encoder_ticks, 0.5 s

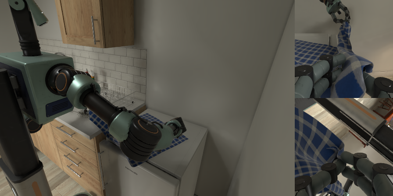R joints -23 72 96 124 -102 -162, 240 -366 161, -49 74 -46, -73 -6 68, 0, tips 0 -7 146, 12 4 147, -12 3 147. L joints -14 -7 122 74 -105 15, 299 -10 185, -14 -96 -24, -99 15 0, 0, tips 0 6 147, 12 -5 147, -12 -6 148. Torso joints 792. Camera -232 -759 683, 76 50 -41, 56 -83 2
1789,2873,3143,3462,885,206,0,0,-7,146,12,4,147,-12,3,147,1887,1973,3432,2885,850,2215,0,0,6,147,12,-5,147,-12,-6,148,792

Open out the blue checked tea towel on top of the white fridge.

1604,2869,3178,3367,1055,189,0,0,17,132,12,-17,137,-12,-15,137,1723,1969,3466,2828,867,2121,0,0,-21,131,12,15,136,-12,14,137,792
